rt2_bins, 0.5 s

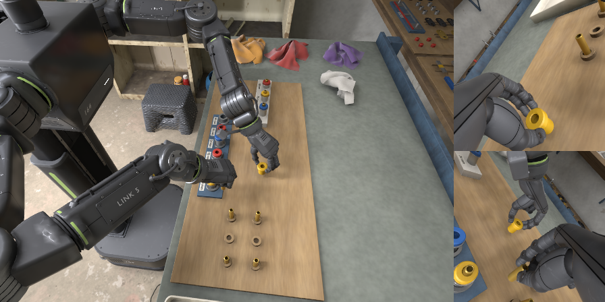R 490 -172 977, 9 5 -100, 88 47 10, 1, tips 12 32 105, 22 47 106, 5 45 105, -9 35 47, -18 35 43. L 593 -74 929, 5 -3 -100, -85 52 -6, 24, tips 12 -21 104, 20 -58 105, 5 -57 105, -8 -34 53, -17 -33 48. Base. Camera 554 -509 1539, -9 61 -79, 99 12 -2

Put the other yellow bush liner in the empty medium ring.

0 109 196 126 128 128 128 255 130 128 128 128 128 128 129 127 128 128 128 128 128 128 128 78 201 141 128 128 132 228 129 123 127 128 131 127 128 131 127 128 128 126 128 128 126 128 128 128
